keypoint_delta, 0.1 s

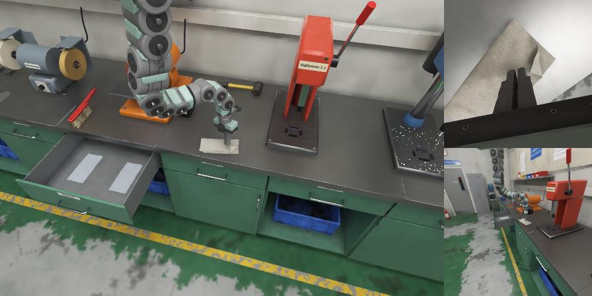R 29 988 941, 8 99 -7, 76 -10 -64, 3. Base. Camera 1876, 0 74 67, 100 0 0

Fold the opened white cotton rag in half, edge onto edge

R500515500497500503503500497 B500500500
